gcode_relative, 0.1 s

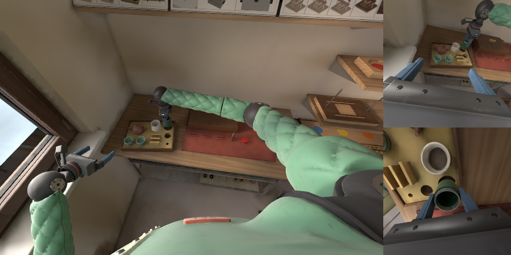R 806 -3 108, -1 0 -100, 97 -23 -1, 57. L 532 297 286, 78 -37 -50, -43 -90 0, 110. Base. Head -13 52. Camera 135 -14 869, 59 -14 -79, -22 -97 0

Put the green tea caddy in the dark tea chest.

T1 G91 G1 X-0.4 Y-0.2 Z-4.0 A0.0 B0.0 C0.0 S51.8
